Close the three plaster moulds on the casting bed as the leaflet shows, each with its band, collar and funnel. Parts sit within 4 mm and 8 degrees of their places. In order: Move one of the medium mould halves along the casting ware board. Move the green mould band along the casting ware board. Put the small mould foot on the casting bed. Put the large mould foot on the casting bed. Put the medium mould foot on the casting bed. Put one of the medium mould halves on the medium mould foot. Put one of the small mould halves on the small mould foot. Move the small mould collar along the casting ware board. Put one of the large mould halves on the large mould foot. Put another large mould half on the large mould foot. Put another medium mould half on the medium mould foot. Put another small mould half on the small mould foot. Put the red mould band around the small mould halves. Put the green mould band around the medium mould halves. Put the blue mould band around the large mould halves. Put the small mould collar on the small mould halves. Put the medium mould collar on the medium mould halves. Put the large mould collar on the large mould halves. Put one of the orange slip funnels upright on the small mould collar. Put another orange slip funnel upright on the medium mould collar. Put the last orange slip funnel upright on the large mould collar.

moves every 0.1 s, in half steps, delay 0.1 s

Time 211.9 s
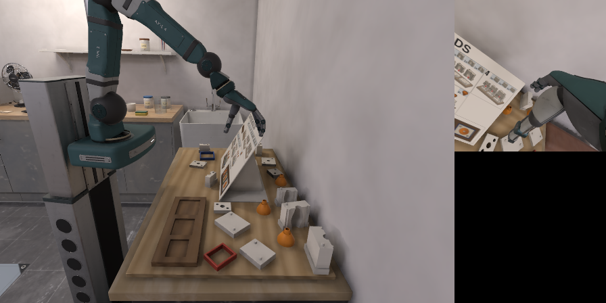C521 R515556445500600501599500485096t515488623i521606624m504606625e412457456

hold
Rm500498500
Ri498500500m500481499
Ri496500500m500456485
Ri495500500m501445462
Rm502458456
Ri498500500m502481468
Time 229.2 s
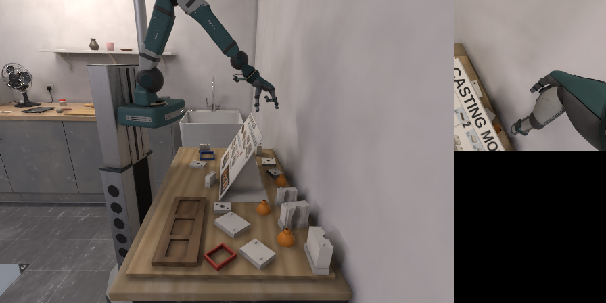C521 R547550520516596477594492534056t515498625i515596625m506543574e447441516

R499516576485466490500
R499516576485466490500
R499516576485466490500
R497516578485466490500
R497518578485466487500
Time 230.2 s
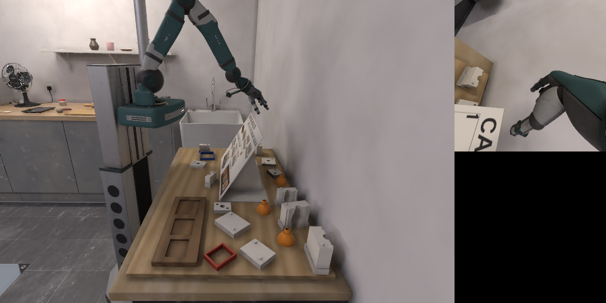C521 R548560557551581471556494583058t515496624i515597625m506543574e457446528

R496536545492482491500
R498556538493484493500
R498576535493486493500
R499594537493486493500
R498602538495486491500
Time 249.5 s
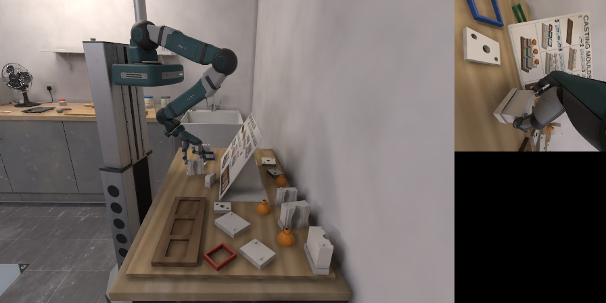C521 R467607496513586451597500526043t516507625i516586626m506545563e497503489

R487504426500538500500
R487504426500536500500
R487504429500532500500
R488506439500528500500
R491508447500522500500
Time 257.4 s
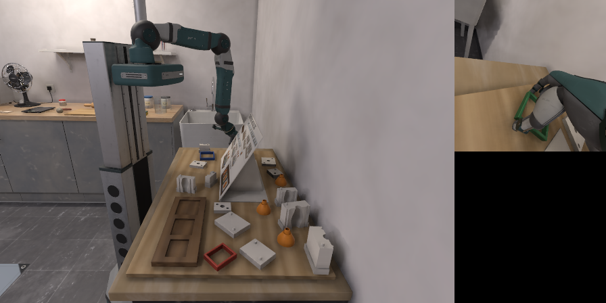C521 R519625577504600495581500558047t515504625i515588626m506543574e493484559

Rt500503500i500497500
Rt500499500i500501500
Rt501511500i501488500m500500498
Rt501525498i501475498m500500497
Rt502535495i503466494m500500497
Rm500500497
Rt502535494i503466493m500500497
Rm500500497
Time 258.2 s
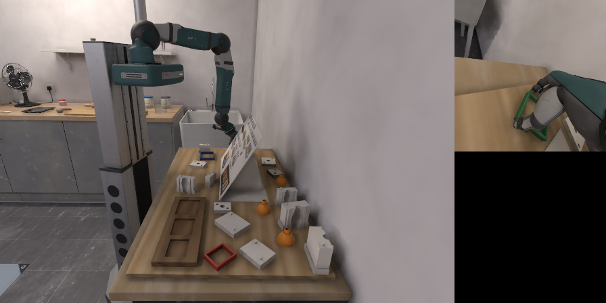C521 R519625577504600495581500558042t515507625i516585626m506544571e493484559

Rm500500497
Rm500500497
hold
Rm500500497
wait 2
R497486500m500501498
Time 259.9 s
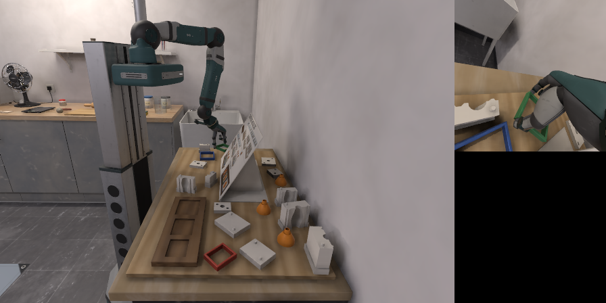C521 R491616577505600495572499570042t515507625i515585626m506545563e486477569

R427498418499506501500
R437502408499512501500
R444504404500518500500
R449504401500524500500
R457502400500530500500
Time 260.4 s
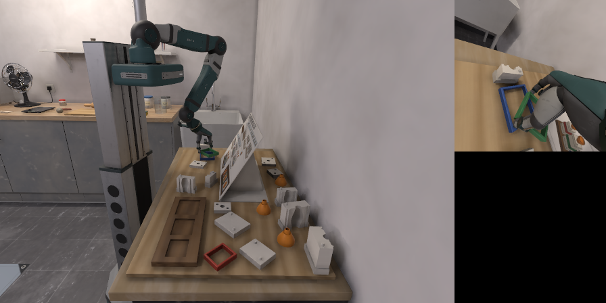C521 R473616556504600495577500564042t515507625i515585626m506545563e489488564

R462502403500534500500
R466502407500536500500
R472502416500538500500
R477502425500538500500
R480502433500538500500
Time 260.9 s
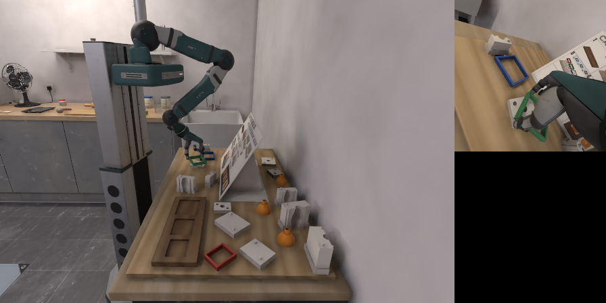C521 R462616532502600495593500537042t515507625i515585626m506545563e498503540

R481502437499538501500
R484504440499538501500
R487506446499538499500
R488510450499536499500
R489510457500532500500t501535494
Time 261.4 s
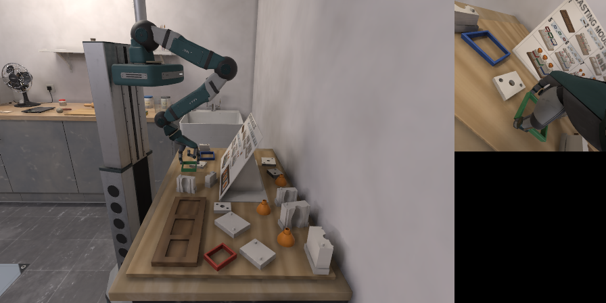C521 R458617516500600494600500503042t515507625i515585626m506545563e499510511

R491512464500528500500
R493516470500522500500
R496520479500516500500
R497522486500510500500
R499520493
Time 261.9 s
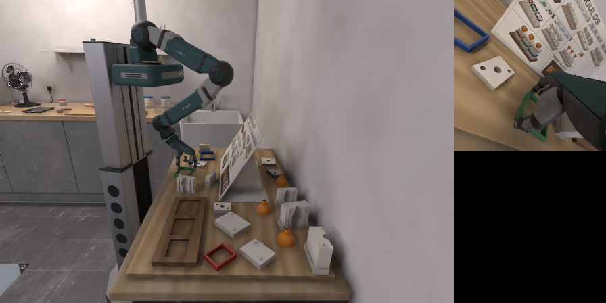C521 R456621508499600494598500480042t514508625i515585626m506545563e495514494

R499514499
R500508500
hold
hold
hold
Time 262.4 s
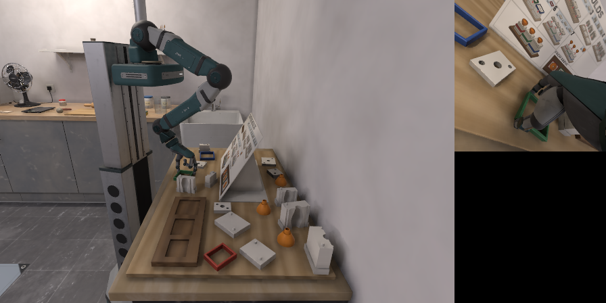C521 R455625507499600494598500478042t514508625i515585626m506545563e493516492

R497500500496492501500t501527496i503473496
R496500501490484501500t500519498i502481498
R493500504486476503500t500514499i502486499
R491500505484472501500t500511500i501490500
R490500504482470501500t501508500i501492500
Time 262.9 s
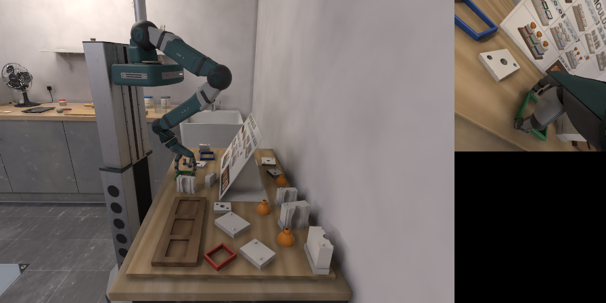C521 R454625507499599486600500491043t514507624i516585626m506545563e493517494

R489502503480468500500t501506500i500494500
R489502503479468498500t501505500i500495500m500500501
R487502504479468498500t501504500i500496500m500500502
R489502503479470495500i500496500m500500503
R490502501479472495500t500503500i500497500
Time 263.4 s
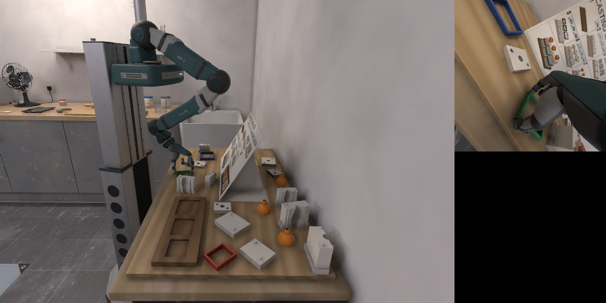C521 R452625508506595468598500520044t515506624i516586626m506545564e492522499

R492502500480476494500m500499503
R492502500483480494500
R493500501487484496500t500502500m500499502
R496500501490488496500i500497500m500500502
R497500500492492497500
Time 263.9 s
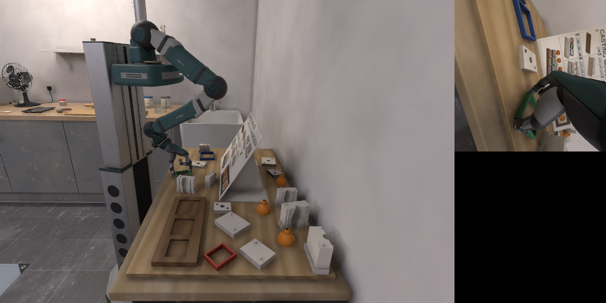C521 R450625507518588457593500538044t515506624i515586626m506544568e489528503

R497500500496494499500i500498500
Rm500500501
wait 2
Rt500501500i500499500
R499498499t500499500i500499500
R500486500t500498500i500502500
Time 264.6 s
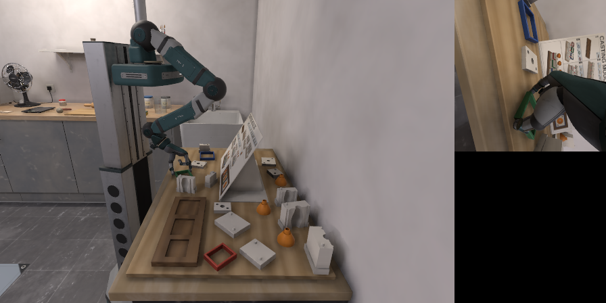C521 R450625507520587455591500541044t515505624i515587626m506544570e489529504

R504472499t500496500i500504500
R517466495t500496500i500505500
R528468492500502500500t500497500m500500501
R533470496500498500500i500502500m500500503
R532472508501492501500m500500503
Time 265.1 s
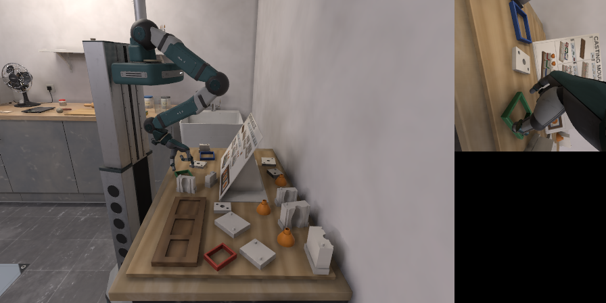C521 R453618507520587455591500540051t515501624i515591626m506544570e492523503

R536472526504482504500m500500503
R544474543505474509500
R558472558505468511500
R569470569507470513500m500500501
R576466576507474516500
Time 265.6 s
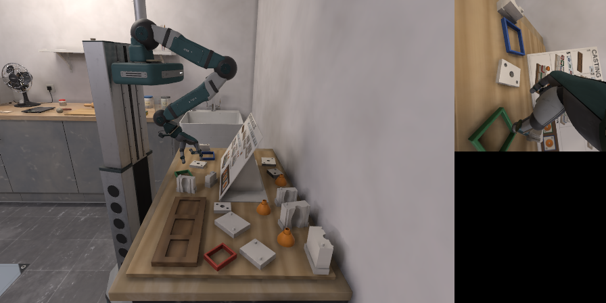C521 R464611515523590462583503556052t515501624i515592626m506544574e500506519

R576462576507482519500
R575452572505488520500
R572442566504494518500
R572434561503498517500
R571428556503500517500
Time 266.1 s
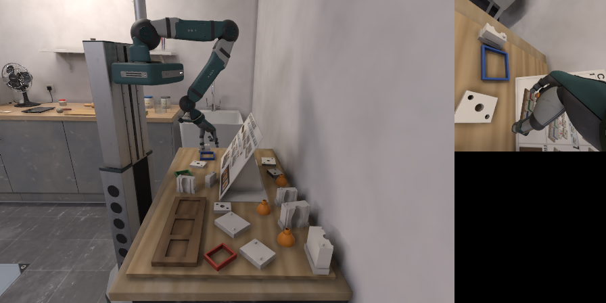C521 R484600533514594469572512568052t515501624i515592626m506544574e500469540

R568424554501504518500
R568422548501506518500
R570420544501510518500
R570420541500512520500
R570420535500514520500
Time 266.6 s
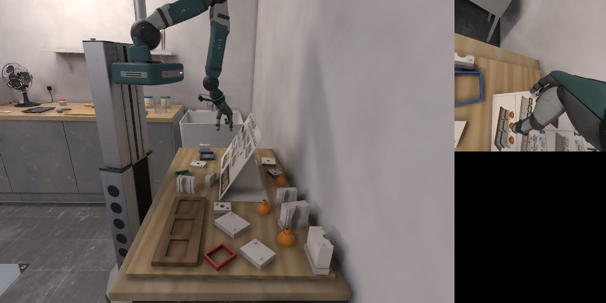C521 R502580547498595470572522566052t515501624i515592626m506544574e487435541

R569424531498514518500
R565438524498514518500
R561454517498516518500
R565472510497520520500
R572488506498524521500
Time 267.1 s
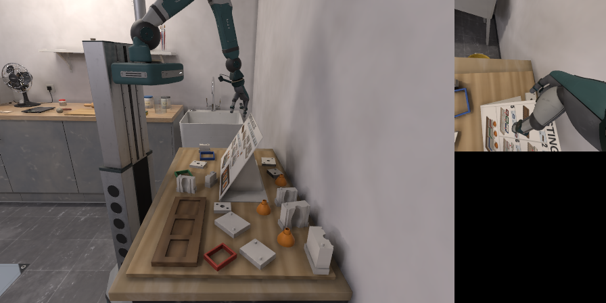C521 R519563554478593471575535556052t515501624i515592626m506544574e479422538

R575498497497528523500
R577500487495530524500
R571500476495530524500
R563502467495530521500
R553506463497528517500
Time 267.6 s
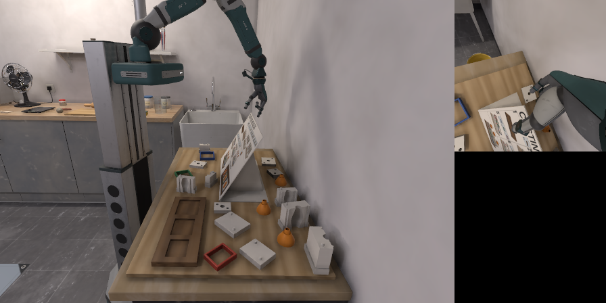C521 R537561553452585477577553535052t515501624i515592626m506544574e488432535

R545510463495526515500
R533518468497520511500
R525530474497516508500
R514550483498510507500
R507572490
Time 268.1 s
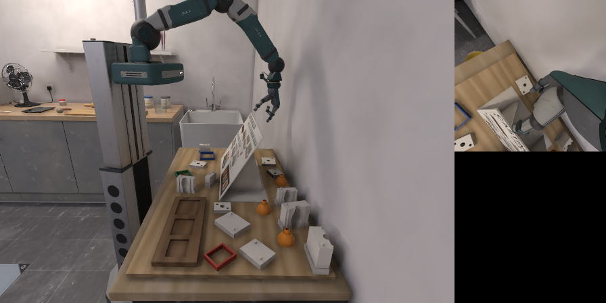C521 R547564544437577486575564517052t515501624i515592626m506544574e496445530

R504594496500502500500
R503606494500504500500
R503606494
R503598494500502500500
R501584496
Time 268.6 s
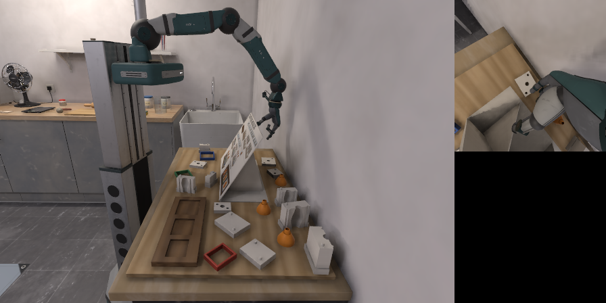C521 R549588542435575488573567513052t515501624i515592626m506544574e502465530

R499570499
R500552500
R500538500
R500524500
R500514500
